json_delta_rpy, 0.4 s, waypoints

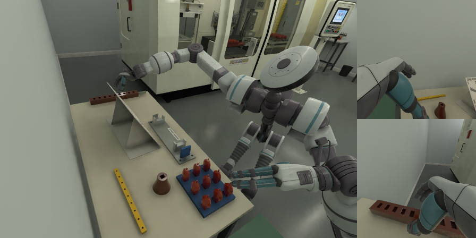R 443 -999 106, 47 -24 -85, -33 -94 8, 74, tips 21 11 153, 34 105 155, 9 105 154. L 711 102 321, 8 -76 -65, -89 24 -39, 119, tips 21 14 152, 30 -130 154, 6 -130 154. Base. Camera 1155 138 769, -65 -49 -58, -65 76 9

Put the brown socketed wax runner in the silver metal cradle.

{"right": {"position": {"x": 0.1, "y": -19.9, "z": -8.6}, "rotation": {"roll": -1.5, "pitch": 2.4, "yaw": -1.9}, "thumb": {"thumb_x": -0.2, "thumb_y": -0.7, "thumb_z": 0.0}, "index": {"index_x": 0.1, "index_y": 0.0, "index_z": 0.0}, "middle": {"middle_x": 0.0, "middle_y": -0.3, "middle_z": -0.5}}, "left": {"position": {"x": -0.5, "y": 0.0, "z": 0.4}, "rotation": {"roll": -0.1, "pitch": 0.0, "yaw": 0.0}}}
